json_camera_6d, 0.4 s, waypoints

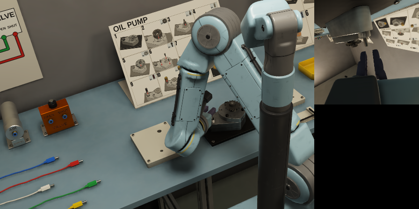R 166 20 1374, 50 -39 77, -86 -22 45, 14. Camera 972, -12 -78 -61
{"arm": {"position": [0.166, 0.020, 1.374], "rotation": [0.003, 0.895, 0.445, -0.863, -0.223, 0.453], "gripper": 0.014}}

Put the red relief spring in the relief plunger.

{"arm": {"position": [0.184, -0.035, 1.348], "rotation": [-0.157, 0.927, 0.340, -0.850, -0.302, 0.430], "gripper": 0.022}}
